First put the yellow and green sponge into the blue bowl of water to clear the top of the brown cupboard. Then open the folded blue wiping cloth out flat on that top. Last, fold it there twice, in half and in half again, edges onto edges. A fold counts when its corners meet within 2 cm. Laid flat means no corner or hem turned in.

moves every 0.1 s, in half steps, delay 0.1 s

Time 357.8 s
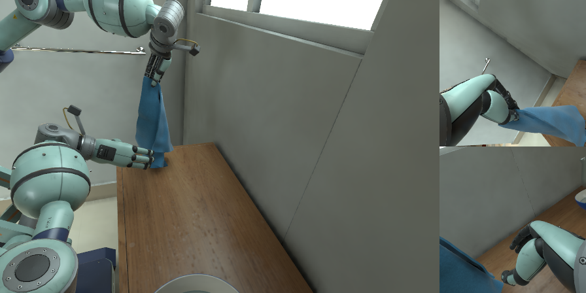C533 R455599384531553579593500463045t515517624i521577625m504577626r487577622e449585283 L459557418465594497509500400000t514459625i521449626m503451627r488453622e393512407

hold
hold
hold
R497504516502502499500t500501500i500499500m500499500r500498500e502502520
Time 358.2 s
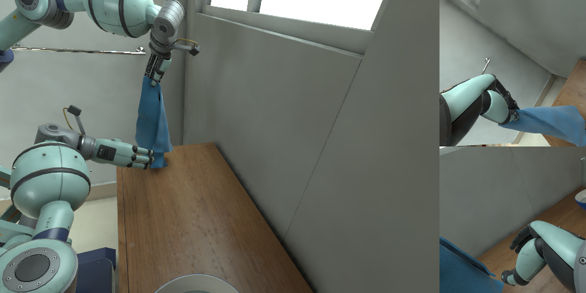C533 R456599384531553579593500463045t515517624i521577625m504577626r487577622e449585283 L459557418465594497509500400000t514459625i521449626m503451627r488453622e393512407

R496510535504506499500t500504500i500496500m500495500r500495500
R498514545506506498500t500505500i500495500m500495500e497534549
R500514546505506496500t500501500i500499500m500499500e490548547
R504514539503504497500t501508499i500496499m500498499e484552537
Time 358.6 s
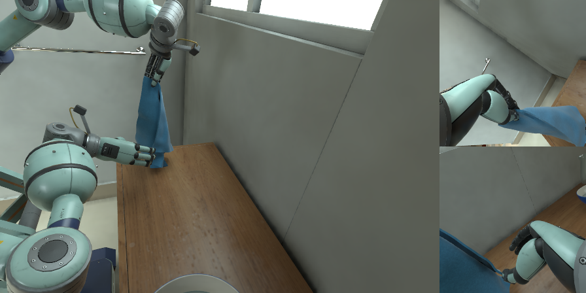C533 R456602391534550579592500460038t515520624i521573625m504573626r487573622e449588290 L459557418465594497509500400000t514459625i521449626m503451627r488453622e393513407

R508512531504504499500t500500501i500499500m500498500e485544526
R514508525t500502500m500499500e490526516
R520506523t500509498i500495499m500496499
R521506520t499500500i501500500m499500500
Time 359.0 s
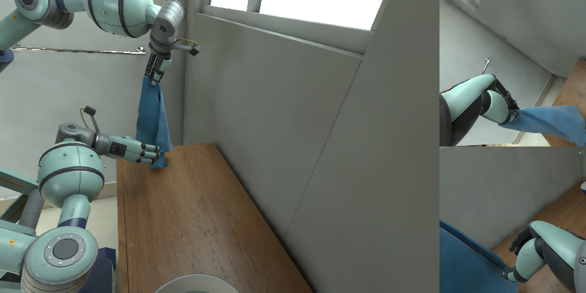C533 R459604398537548579591500458034t515523624i521572625m504572625r487572622e447597297 L459557418465594497509500400000t514459625i521449626m503451627r488453622e393512407

R521506519t500498500
R519506519m500502501
R516504518
R507502510
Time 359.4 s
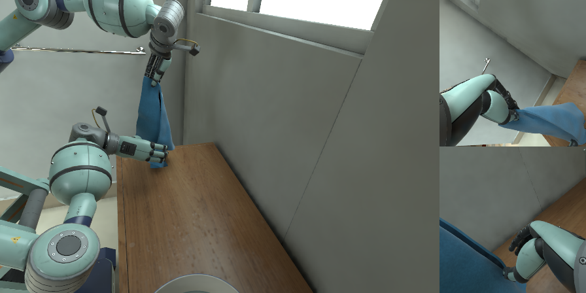C533 R464606402537548579591500458033t515523624i521571625m504572625r487572622e446597299 L459557418465594497509500400000t514459625i521449626m503451627r488453622e393513407

hold
R497498499
hold
hold
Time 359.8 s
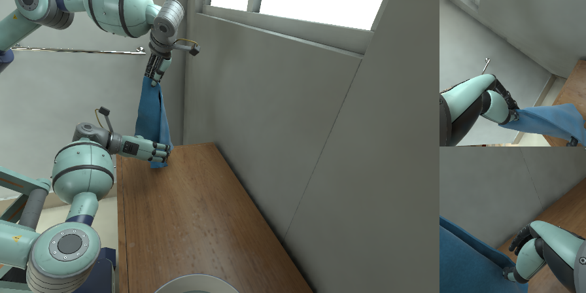C533 R465606403537548579591500458034t515523624i521571625m504572626r487572622e446597300 L459557418465594497509500400000t514459625i521449626m503451627r488453622e393513407

hold
hold
hold
hold
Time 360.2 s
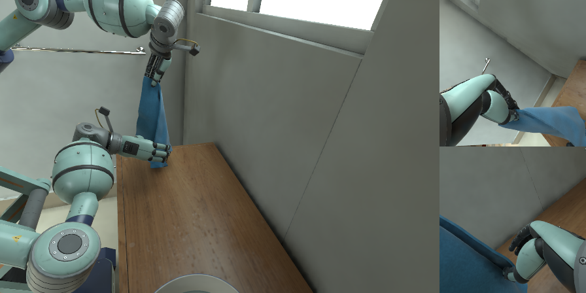C533 R465606403537548579591500458034t515523624i521571625m504572626r487572622e446597300 L459557418465594497509500400000t514459625i521449626m503451627r488453622e393513407

hold
hold
hold
hold
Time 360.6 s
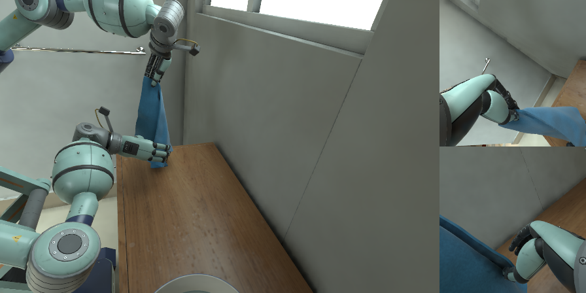C533 R465606403537548579591500458034t515523624i521571625m504572626r487572622e446597300 L459557418465594497509500400000t514459625i521449626m503451627r488453622e393513407

hold
hold
hold
hold
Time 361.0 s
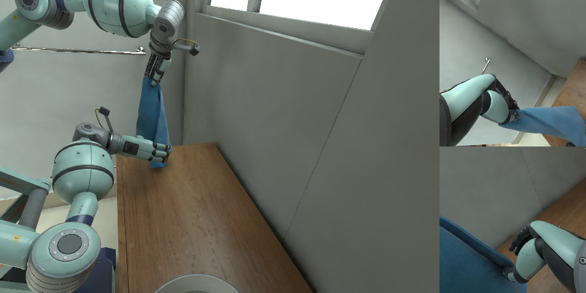C533 R465606403537548579591500458034t515523624i521571625m504572626r487572622e446597300 L459557418465594497509500400000t514459625i521449626m503451627r488453622e393513407

hold
hold
hold
hold
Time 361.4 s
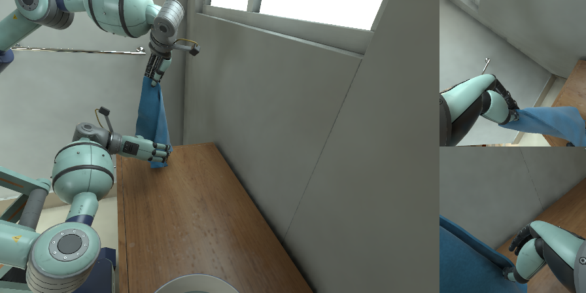C533 R465606403537548579591500458034t515523624i521571625m504572626r487572622e446597300 L459557418465594497509500400000t514459625i521449626m503451627r488453622e393513407

hold
hold
hold
hold
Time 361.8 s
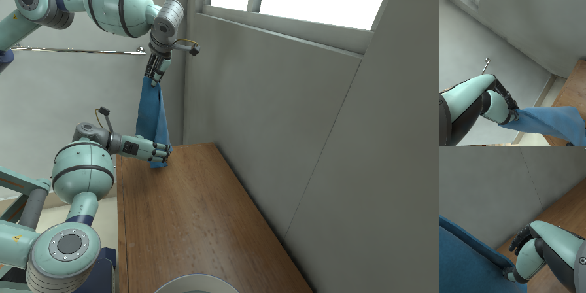C533 R465606403537548579591500458034t515523624i521571625m504572626r487572622e446597300 L459557418465594497509500400000t514459625i521449626m503451627r488453622e393513407

hold
hold
hold
hold
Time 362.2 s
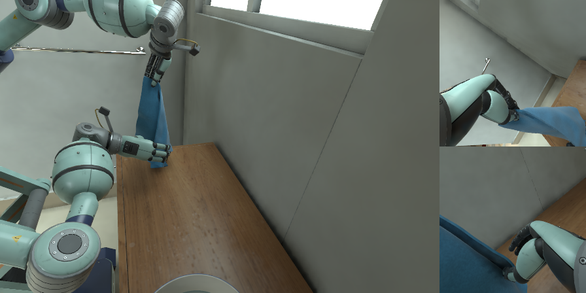C533 R465606403537548579591500458034t515523624i521571625m504572626r487572622e446597300 L459557418465594497509500400000t514459625i521449626m503451627r488453622e393513407

hold
hold
hold
hold
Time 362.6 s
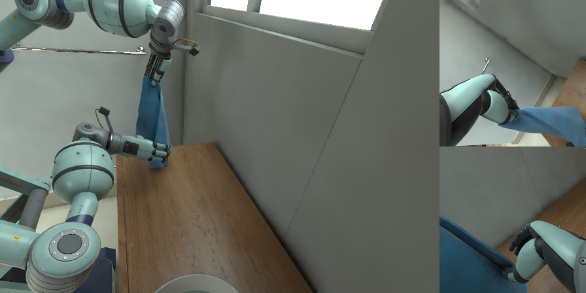C533 R465606403537548579591500458034t515523624i521571625m504572626r487572622e446597300 L459557418465594497509500400000t514459625i521449626m503451627r488453622e393513407

hold
hold
hold
hold
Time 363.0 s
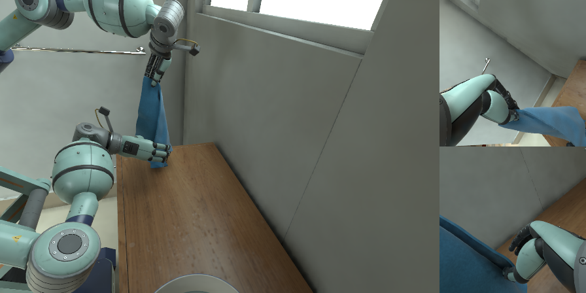C533 R465606403537548579591500458034t515523624i521571625m504572626r487572622e446597300 L459557418465594497509500400000t514459625i521449626m503451627r488453622e393513407

hold
hold
hold
hold
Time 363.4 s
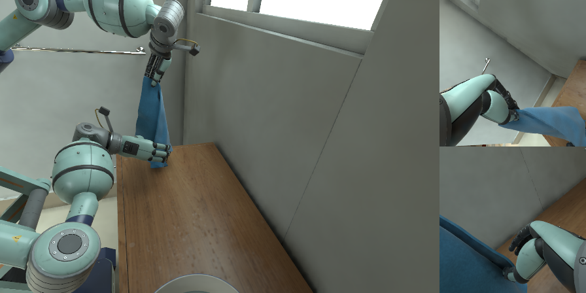C533 R465606403537548579591500458034t515523624i521571625m504572626r487572622e446597300 L459557418465594497509500400000t514459625i521449626m503451627r488453622e393513407

hold
hold
hold
hold
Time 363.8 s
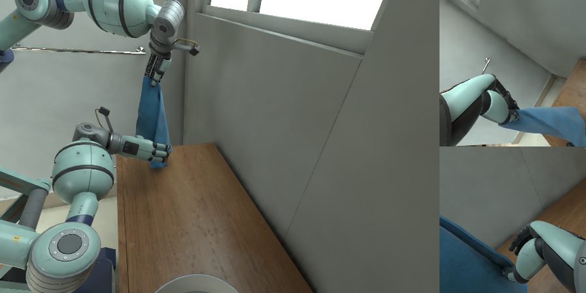C533 R465606403537548579591500458034t515523624i521571625m504572626r487572622e446597300 L459557418465594497509500400000t514459625i521449626m503451627r488453622e393513407

hold
hold
hold
hold
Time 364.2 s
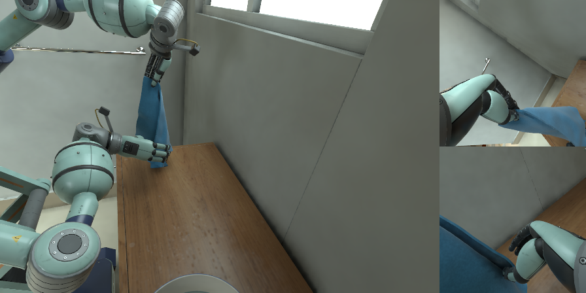C533 R465606403537548579591500458034t515523624i521571625m504572626r487572622e446597300 L459557418465594497509500400000t514459625i521449626m503451627r488453622e393513407

hold
hold
hold
hold
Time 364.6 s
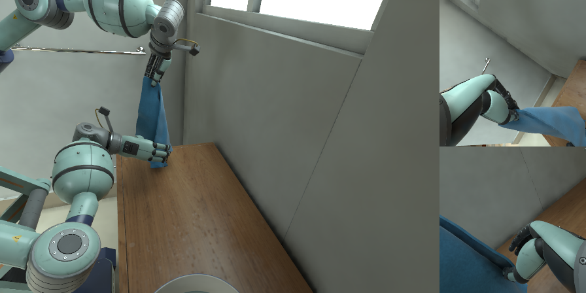C533 R465606403537548579591500458034t515523624i521571625m504572626r487572622e446597300 L459557418465594497509500400000t514459625i521449626m503451627r488453622e393513407

hold
hold
hold
hold
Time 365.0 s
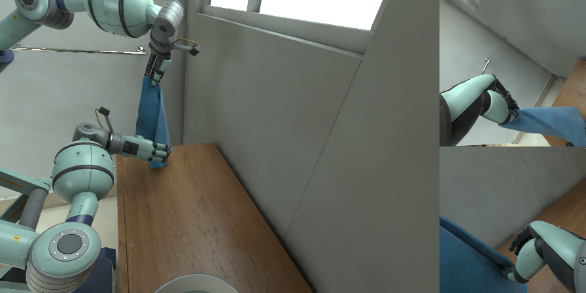C533 R465606403537548579591500458034t515523624i522571625m504572626r487572622e446597300 L459557418465594497509500400000t514459625i521449626m503451627r488453622e393513407

hold
hold
hold
hold
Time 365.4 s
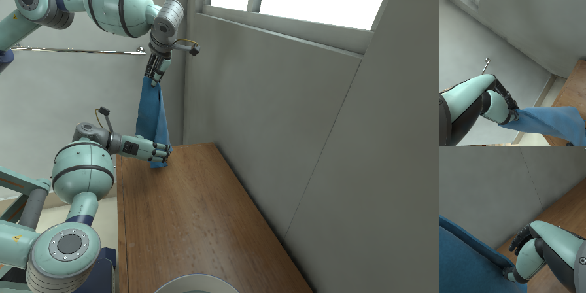C533 R465606403537548579591500458034t515523624i521571625m504572626r487572622e446597300 L459557418465594497509500400000t514459625i521449626m503451627r488453622e393513407

hold
hold
hold
hold
